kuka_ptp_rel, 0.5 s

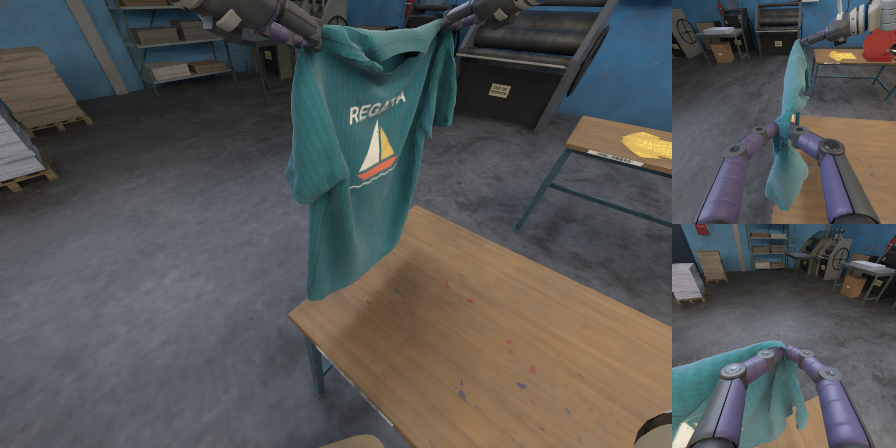R joints 135 41 -121 59 -37 14 -157, 672 -403 680, 91 17 -37, 18 -98 0, 0, tips 0 -8 147, 0 7 149. L joints 138 12 -100 88 -36 4 -131, 487 -84 681, 59 -69 -41, -76 -65 0, 0, tips 0 5 147, 0 -9 148. Torso joints 648. Base. Head -14 42. Camera 98 -23 724, 72 -18 -67, -24 -97 0

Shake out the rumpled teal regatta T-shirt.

R: PTP_REL {A1 -0.58, A2 0.19, A3 1.94, A4 -0.36, A5 -1.21, A6 -0.59, A7 -1.16}
L: PTP_REL {A1 -2.01, A2 0.30, A3 3.70, A4 -0.05, A5 -3.28, A6 -1.37, A7 -1.88}
SET_torso({t1 -47.5})
